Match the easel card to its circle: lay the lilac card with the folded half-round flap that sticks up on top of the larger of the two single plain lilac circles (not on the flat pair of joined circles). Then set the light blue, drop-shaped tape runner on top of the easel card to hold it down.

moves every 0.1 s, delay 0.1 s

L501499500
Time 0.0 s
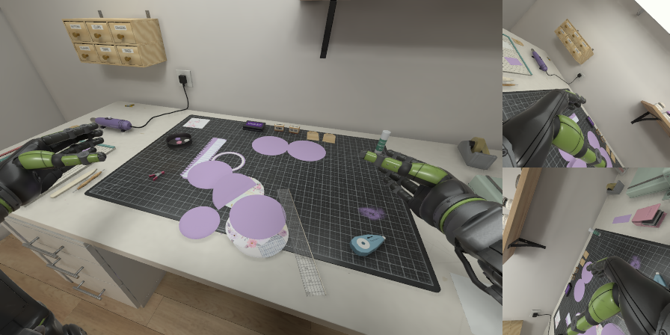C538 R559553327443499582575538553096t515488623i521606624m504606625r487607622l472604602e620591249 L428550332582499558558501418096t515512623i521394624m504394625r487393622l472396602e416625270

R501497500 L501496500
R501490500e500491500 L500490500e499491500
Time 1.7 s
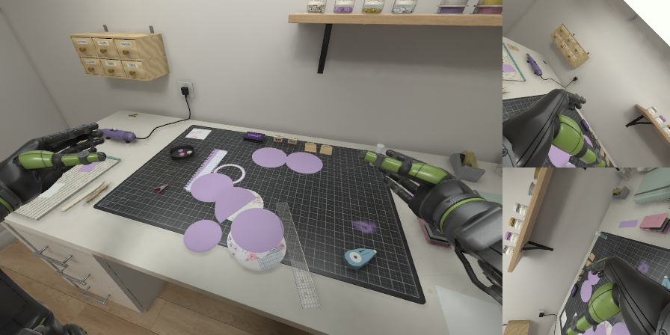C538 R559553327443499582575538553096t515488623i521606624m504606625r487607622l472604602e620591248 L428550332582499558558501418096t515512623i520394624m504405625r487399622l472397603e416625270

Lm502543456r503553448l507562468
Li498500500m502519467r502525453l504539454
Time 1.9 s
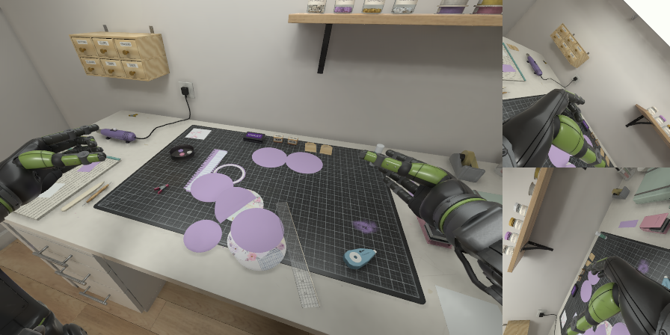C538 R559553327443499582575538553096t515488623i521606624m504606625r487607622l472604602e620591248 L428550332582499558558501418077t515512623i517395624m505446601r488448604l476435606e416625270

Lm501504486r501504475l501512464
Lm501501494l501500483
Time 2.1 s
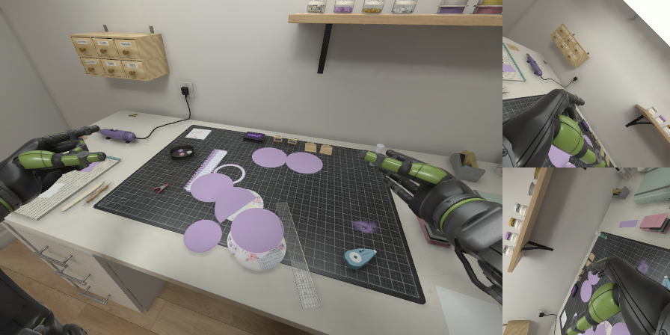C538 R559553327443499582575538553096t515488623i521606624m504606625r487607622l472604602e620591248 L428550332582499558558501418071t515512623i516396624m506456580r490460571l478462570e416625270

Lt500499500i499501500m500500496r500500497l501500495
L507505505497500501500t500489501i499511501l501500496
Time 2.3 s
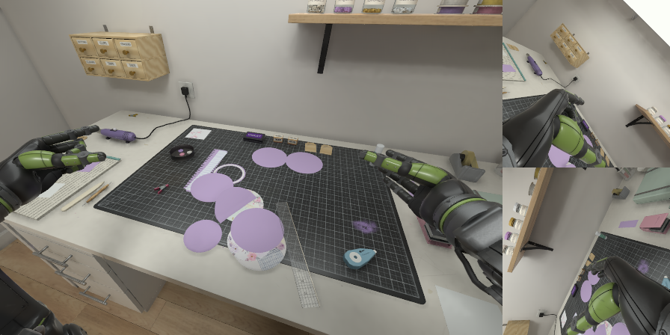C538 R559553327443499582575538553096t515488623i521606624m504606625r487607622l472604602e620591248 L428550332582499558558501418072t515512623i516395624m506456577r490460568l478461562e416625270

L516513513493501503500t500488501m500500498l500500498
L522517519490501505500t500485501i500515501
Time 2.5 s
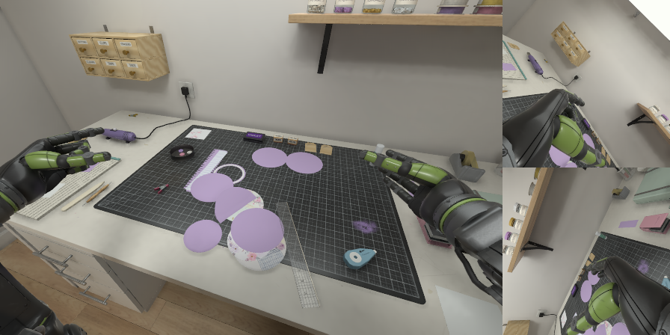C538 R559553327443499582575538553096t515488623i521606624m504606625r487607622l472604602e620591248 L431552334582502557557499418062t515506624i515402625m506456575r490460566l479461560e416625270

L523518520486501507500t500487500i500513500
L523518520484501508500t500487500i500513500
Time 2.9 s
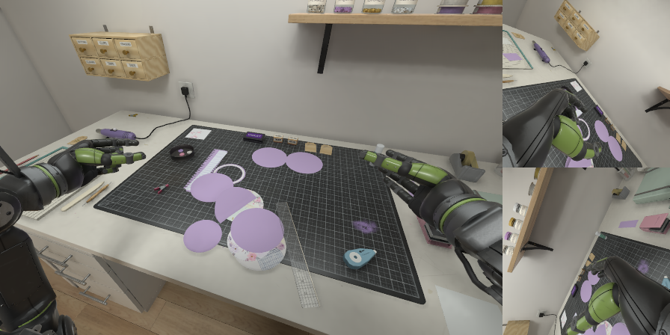C538 R559553327443499582575538553096t515488623i521606624m504606625r487607622l472604602e620591248 L440561343582522553556488418038t515490624i515418625m506456574r490460566l478461560e410621272

L523517520484501508500t500490500i500511500
L523517520484501508500t500491500i500505500
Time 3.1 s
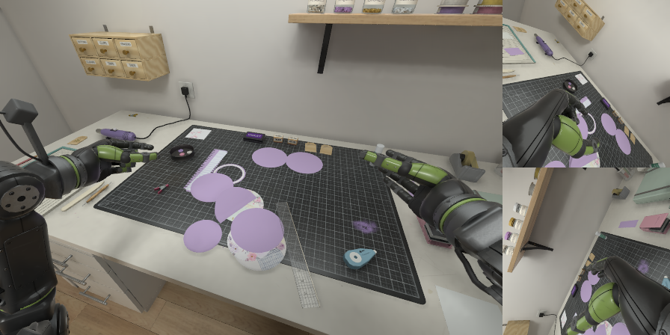C538 R559553327443499582575538553096t515488623i521606624m504606625r487607622l472604602e620591248 L445565347581532549556481420027t515483624i515425625m506456574r490460566l478461560e406617275

L522517520484501507500t500498500i500504500
L522517519484501507500t500498500
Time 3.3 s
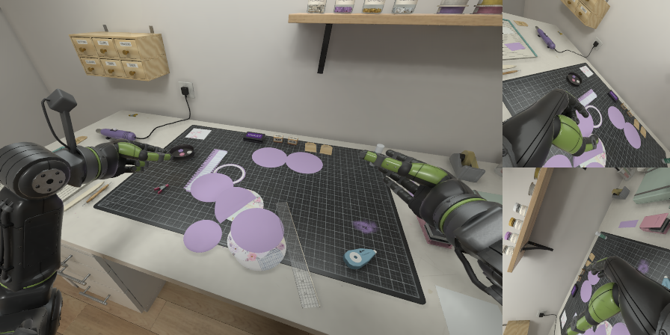C538 R559553327443499582575538553096t515488623i521606624m504606625r487607622l472604602e620591248 L450570352579542544557474422020t515478624i515429625m506457574r490460566l478461560e402611281

L522518519485501508500t500498499i500504499
L523518519485501508500t501488497i502512497m500500498r500499498l500500498e500473528
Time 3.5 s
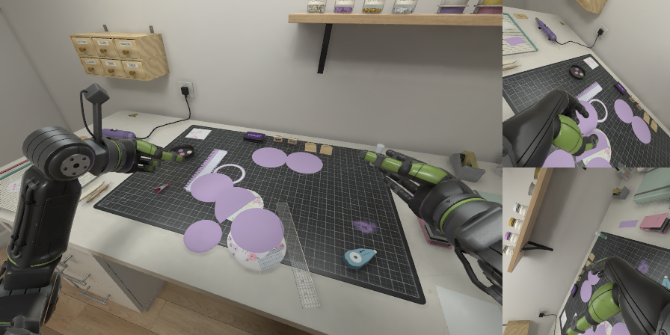C538 R559553327443499582576538553096t515488623i521606624m504606625r487607622l472604602e620591248 L455574356577551538558468425020t515478624i515430625m506457574r490460566l478461560e400605286

L523519519484502507500t500496499i500505499m500500499r500499499l501500500e502473528
L522520519484502507500t500491498i501509498m500500498r500499498l501499498e506475527
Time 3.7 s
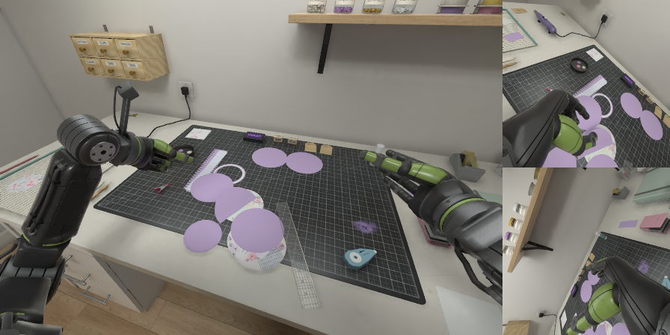C538 R559553327443499582576538553096t515488623i521606624m504606625r487607622l472604602e620591248 L460579360574559531559463429010t516472623i516436624m506457573r490460565l478461559e400599292

L521521519485501507500t499505502i499493502m500500501r500500501l500500501e513480527
L520522518485501508500l500500501e518483526
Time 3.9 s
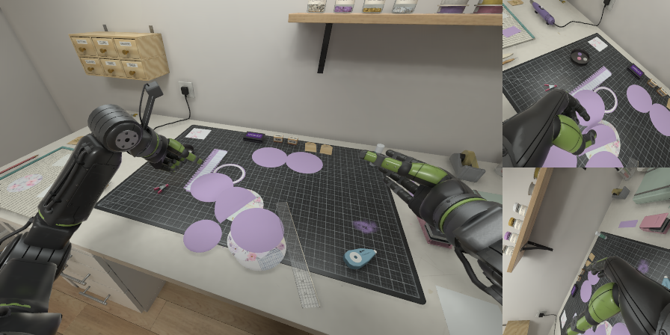C538 R559553327443499582576538553096t515488623i521606624m504606625r487607622l472604602e620591248 L464584364571566522561457433007t515469622i516439623m506457573r490459565l479461558e401593298

L520524517484502508500e518483524
L519524516485502507500e518482522
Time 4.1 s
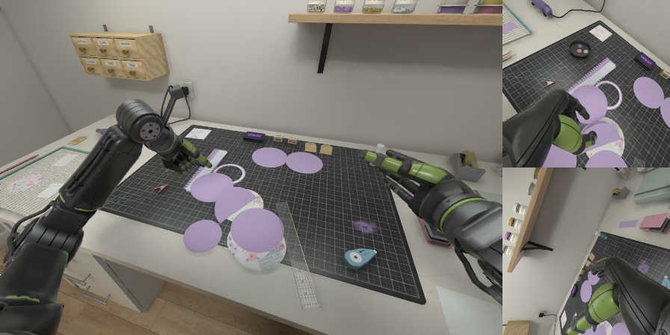C538 R559553327443499582576538553096t515488623i521606624m504606625r487607622l472604602e620591248 L468590368567573513563453438015t515474624i515432625m507457574r490460566l479461559e405590304

L518525514485501507500e520483521
L516526513487501506500e520489517
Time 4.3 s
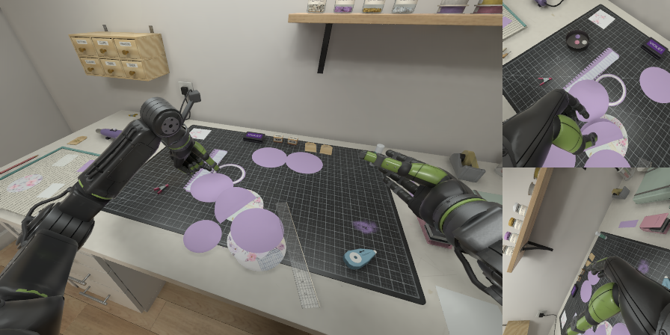C538 R559553327443499582575538553096t515488623i521606624m504606625r487607622l472604602e620591248 L472596371564577503564449443016t515475625i515431625m507457574r490460566l479461560e409586309

L513527512490501505500
L509520508495500503500
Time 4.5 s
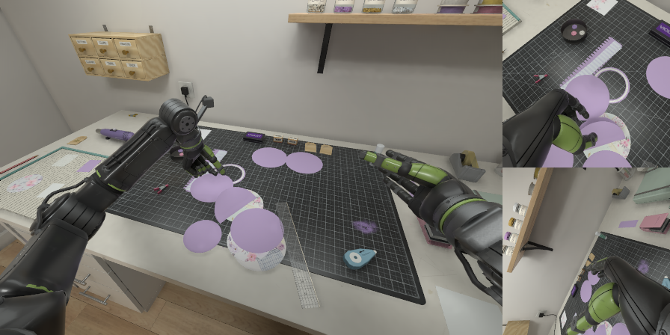C538 R559553327443499582575538553096t515488623i521606624m504606625r487607622l472604602e620591248 L475603374561579495566446447017t515475625i515431625m507457574r490460566l479461560e413583313

L504508502
L501501499500500500500
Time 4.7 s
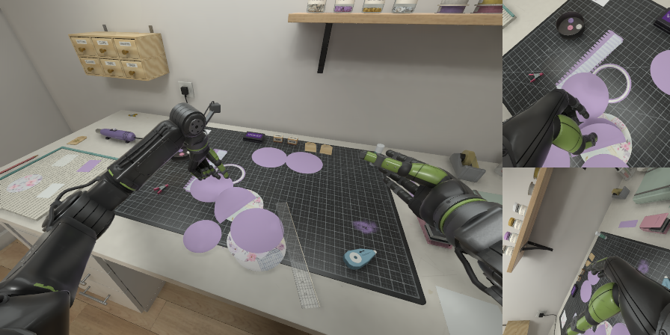C538 R559553327443499582575538553096t515488623i521606624m504606625r487607622l472604602e620590248 L476607375559580492567446449017t515475625i515431625m507457574r490460566l479461560e417583315

hold
hold
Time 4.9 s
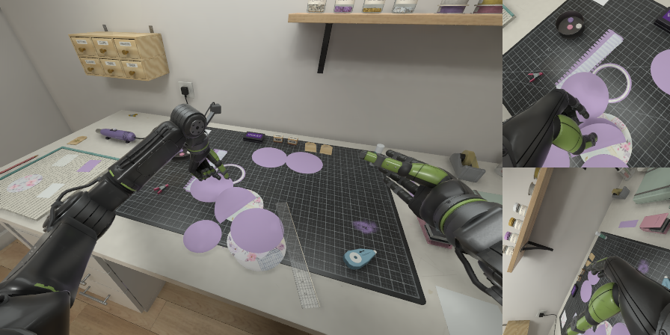C538 R559553327443499582575538553096t515488623i521606624m504606625r487607622l472604602e620591248 L477607375559580492567446449017t515475625i515431625m507457574r490460566l479461560e417584315

L500504499
L500514499
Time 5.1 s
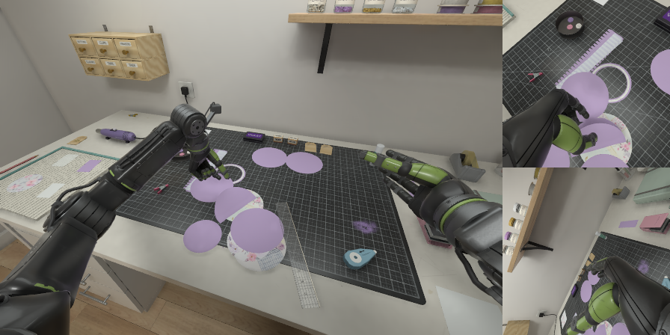C538 R559553327443499582575538553096t515488623i521606624m504606625r487607622l472604602e620591248 L477607375559580492567446449017t515475625i515431625m507457574r490460566l479461560e417584315

L499520498
L499521497t501497500i500501500
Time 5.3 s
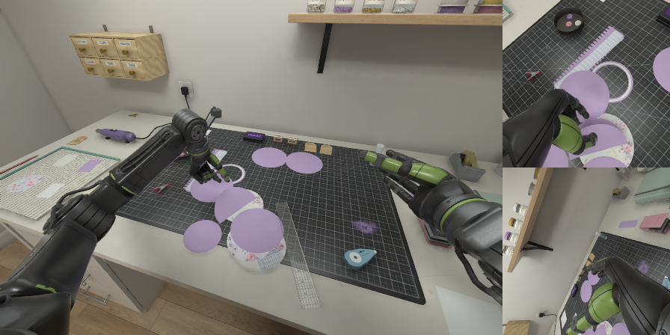C538 R559553327443499582575538553096t515488623i521606624m504606625r487607622l472604602e620590248 L477611375559580492567446449017t515475625i515431625m507457574r490460566l479461560e417585314

L503520494501499500500t501494500i500505500
L508517490t500494500
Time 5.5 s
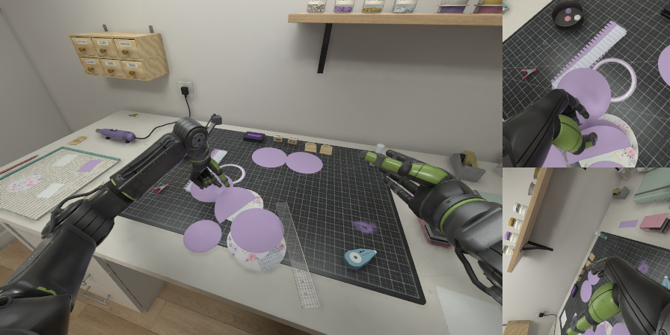C538 R559553327443499582575538553096t515488623i521606624m504606625r487607622l472604602e620590248 L476616375559580492567446449015t515474625i515431625m507457574r490460566l479461560e416587313

L511512489500500500500t500495500i500505500
L510508489t500495500i500505500
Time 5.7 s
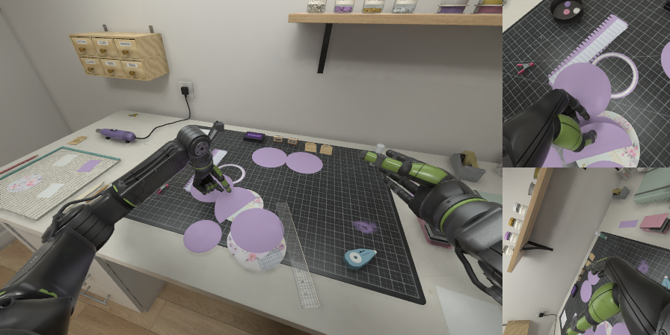C538 R559553327443499582575538553096t515488623i521606624m504606625r487607622l472604602e620590248 L479620372559580493567446449009t515470625i515435626m507457574r490460566l479461560e416590312

L507503492t500495500i500505500
L503499495t500495500i501506500
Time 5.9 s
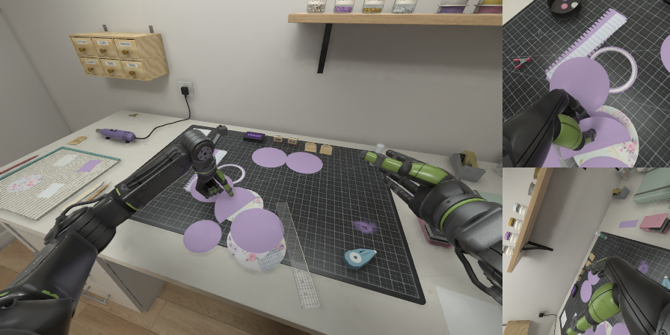C538 R559553327443499582575538553096t515488623i521606624m504606625r487607622l472604602e620590248 L481621370559580493567446449005t515467625i515438626m507457574r490460566l479461560e416591311

L500496498t500495500i501506500
Lt500495500i501506500
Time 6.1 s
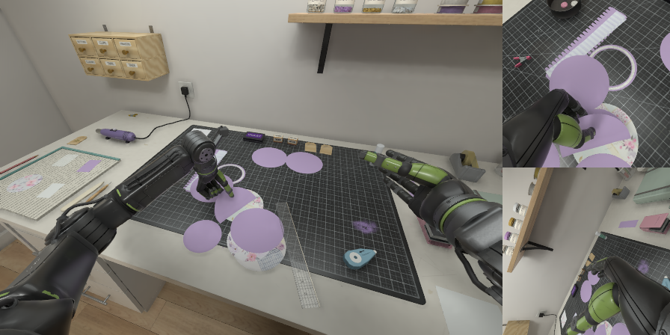C538 R559553327443499582575538553096t515488623i521606624m504606625r487607622l472604602e620591248 L481621370559580493567446449001t515464625i516441626m507457574r490460566l479461560e417591311

Lt499495500i500506500
Lt499495500i500506500
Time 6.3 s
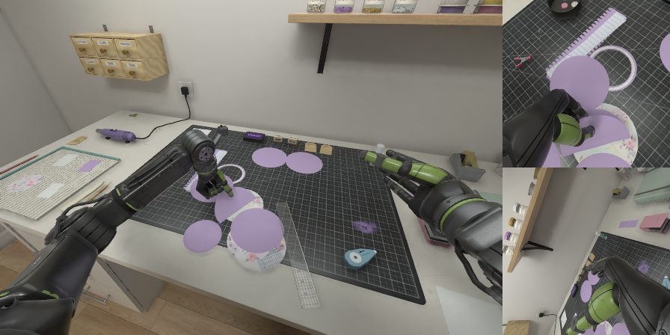C538 R559553327443499582575538553096t515488623i521606624m504606625r487607622l472604602e620591248 L481620370559580493567446449000t515462625i516444626m506457574r490460566l479461560e417591311

Lt500494500i501506499
Lt500493499i501507498
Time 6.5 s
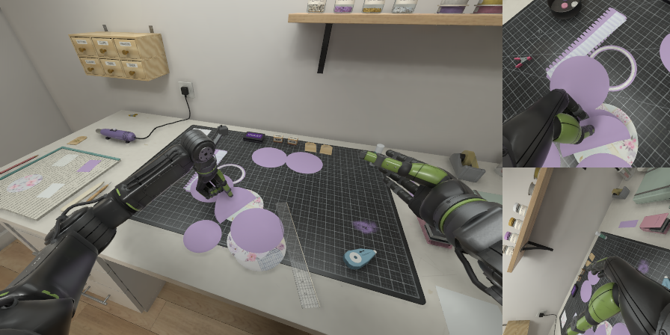C538 R559553327443499582575538553096t515488623i521606624m504606625r487607622l472604602e620591248 L481620370559580493567446449000t515461625i516446626m506457574r490460566l479461560e416591311

Lt500495498i501505498
L500498499t501489496i502512496m500500499r500500499l500500499
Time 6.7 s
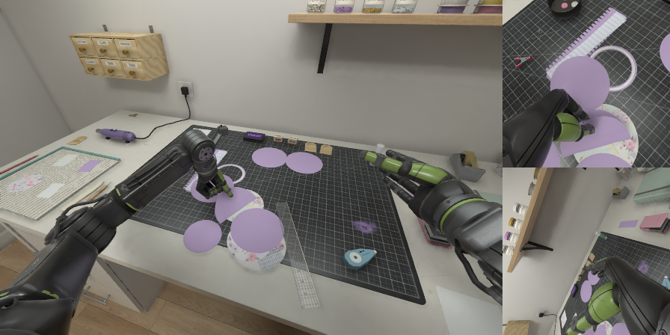C538 R559553327443499582575538553096t515488623i521606624m504606625r487607622l472604602e620591248 L481620370559580493567446449000t515460626i516446626m506457574r490460566l479461560e417591311

Lt502483493i504519493m500500497r500500497l501500497
Lt502480492i504522491
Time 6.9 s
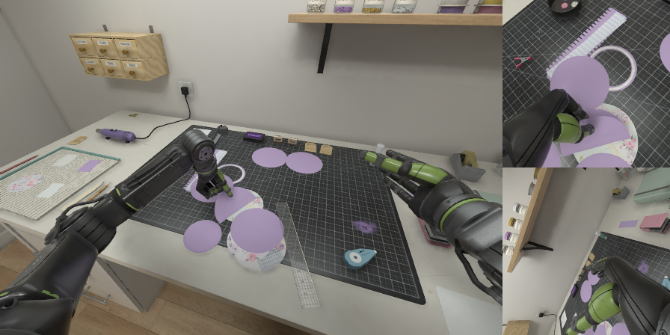C538 R559553327443499582575538553096t515488623i521606624m504606625r487607622l472604602e620591248 L481620370559580493567446449000t515460625i516446626m506456573r490460566l479461559e416591311

Lm500500497r500500497
Lt502479492m500500497r500500497l501500497
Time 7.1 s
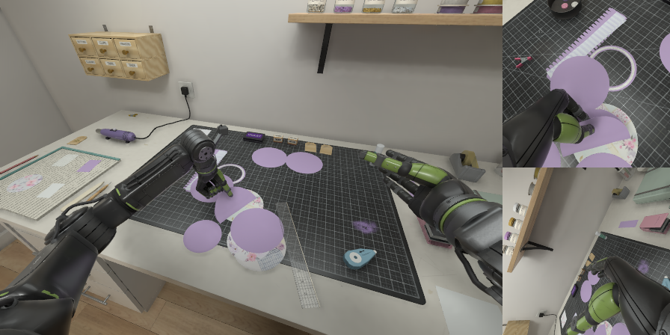C538 R559553327443499582575538553096t515488623i521606624m504606625r487607622l472604602e620591248 L481620370559580493567446449000t515460625i516447626m507456571r490460563l479461557e417591311

L500497498m500500497
L501486497m500500497r500500497
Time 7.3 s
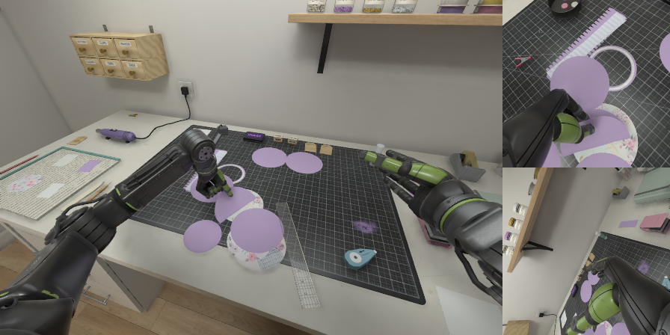C538 R559553327443499582575538553096t515488623i521606624m504606625r487607622l472604602e620591248 L481620370559580493567446449000t515460625i516447626m507456569r490460562l479461556e417591311

L502474497m500500497r500500497l500500498
L503463496m500500497l500500498e503482510
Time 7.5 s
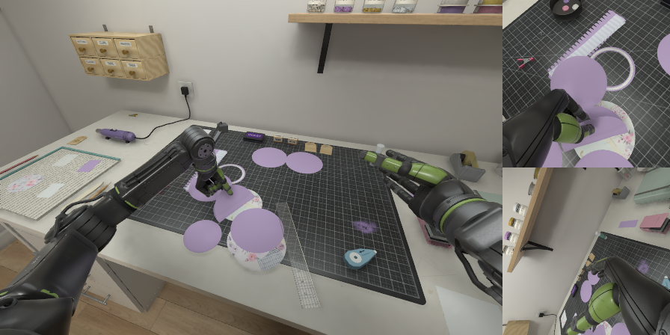C538 R559553327443499582575538553096t515488623i521606624m504606625r487607622l472604602e620591248 L481616369559580493567446450000t515460625i516447626m507456568r490460560l479461554e417590312

L505456494m500500497r500499497e499471512
L508453490m500500497l500499499e497464512
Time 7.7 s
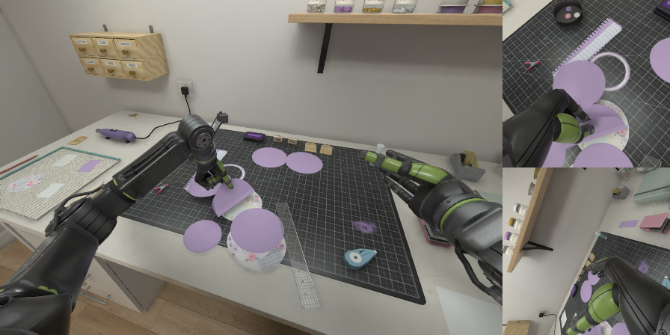C538 R559553327443499582575538553096t515488623i521606624m504606625r487607622l472604602e620591248 L482608369559580493567446449000t515460625i516447626m507456566r490460559l479461553e417587314

L512455484m500499498l500499499e498461511
L520466475r499499499e501466509
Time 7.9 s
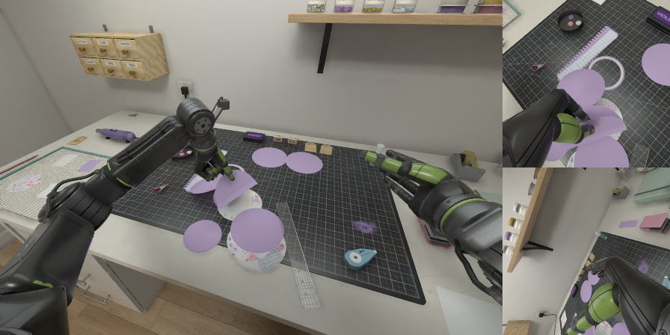C538 R559553327443499582575538553096t515488623i521606624m504606625r487607622l472604602e620591248 L484598366559580493567446449000t515460625i516447626m507456564r490459557l479460552e417579316

L527478467m500499499l500499499e505470508
L532491463r500499499e507474507
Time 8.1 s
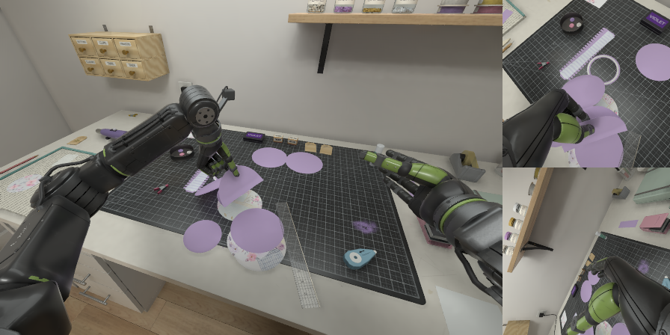C538 R559553327443499582575538553096t515488623i521606624m504606625r487607622l472604602e620591248 L489592360559580493567446450000t515460625i516447626m507455563r490459557l479460552e417571318

L533500462r500499499l500499499e511480507
L533504461r500498499e516482508
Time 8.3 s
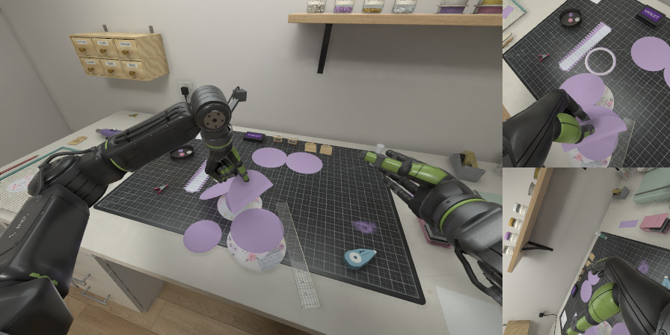C538 R559553327443499582575538553096t515488623i521606624m504606625r487607622l472604602e620591248 L497591352559580493567446450000t515460625i516447626m507455563r490458556l478459551e418565320

L533504461500501500500e520486508
Re500499499 L531503462e526494509
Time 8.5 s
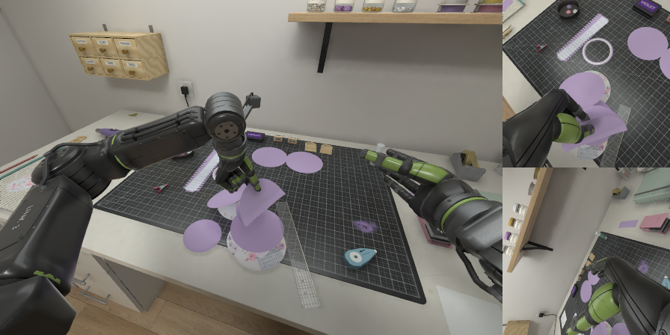C538 R559553327443499582575538553096t515488623i521606624m504606625r487607622l472604602e620590248 L504591344559580493567446450000t515460625i516447626m507455563r490457556l478459551e421561322

L530503465e528496509
Re500502502 L526505469e525492507
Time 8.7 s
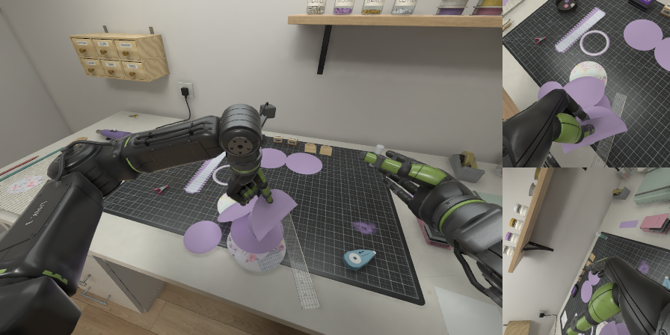C538 R559553327443499582575538553096t515488623i521606624m504606625r487607622l472604602e620590248 L511593336559581493567446449000t515460625i516447626m507455563r490457556l478459551e426559324

L521500475e521489505
L511499486e512495503
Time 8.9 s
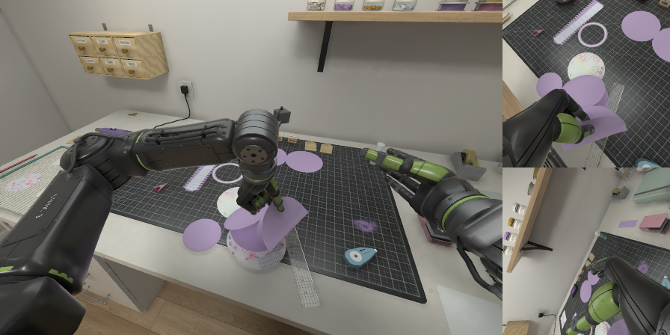C538 R559552327443499582575538553096t515488623i521606624m504606625r487607622l472604602e620591249 L517593330559580493567446449000t515460625i516447626m507455563r490457556l478459551e432558325

L502501495500500500500e503501501
hold
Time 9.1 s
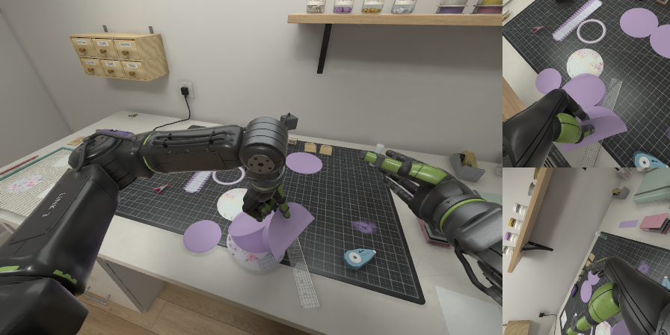C538 R559553327443499582575538553096t515488623i521606624m504606625r487607622l472604602e620591248 L518594328559580493567446449000t515460625i516447626m507455563r490457556l478459551e435557326

hold
hold
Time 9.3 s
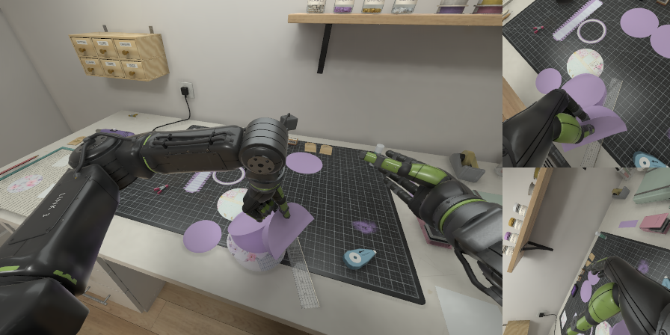C538 R559553327443499582575538553096t515488623i521606624m504606625r487607622l472604602e620591248 L518594328559580493567446449000t515460625i516447626m507455563r490457556l478459551e435557326

hold
L501512500
L502525500
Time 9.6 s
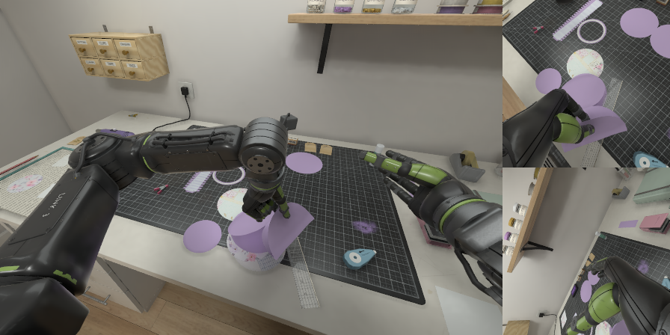C538 R559553327443499582575538553096t515488623i521606624m504606625r487607622l472604602e620591248 L518594328559580493567446449000t515460625i516447626m507455563r490457556l478459551e435557326

L503532499
L503533499
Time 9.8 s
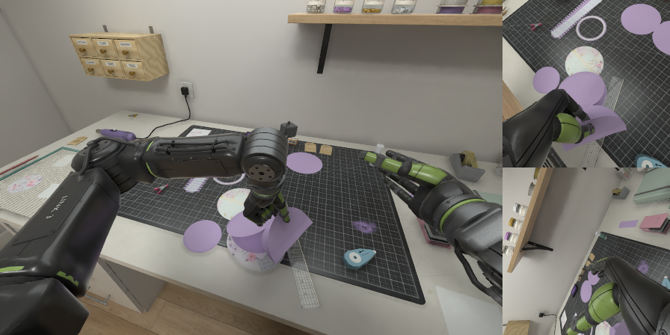C538 R559553327443499582575538553096t515488623i521606624m504606625r487607622l472604602e620591248 L519599328559580493567446449000t515460625i516447626m507455563r490457556l478459551e435560326

L503533499
L503530499500500500500e500513499
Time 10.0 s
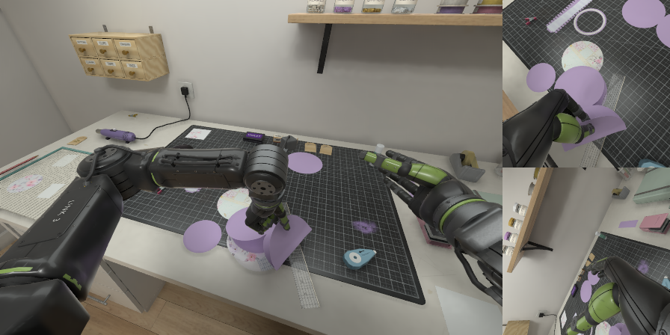C538 R559553327443499582575538553096t515488623i521606624m504606625r487607622l472604602e620591248 L520607328559580492567446449000t515460625i516447626m507455563r490457556l478459551e435564326

L502524499
L501518499
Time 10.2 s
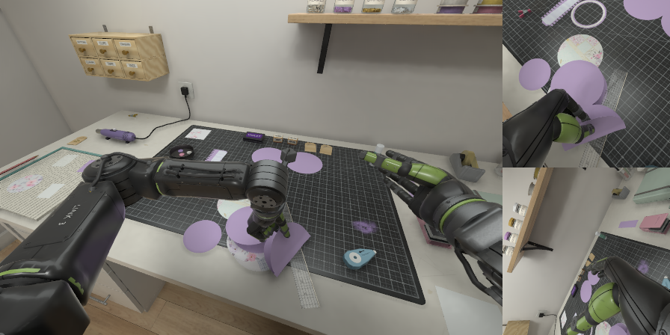C538 R559553327443499582575538553096t515488623i521606624m504606625r487607622l472604602e620591248 L521614328559580492567446449000t515460625i516447626m507455563r490457556l478459551e436568325

L500511499t501488495i502512495m500500502r500501502l500501501
L500505499t501503498i500496499m500501506r500501504l501502505
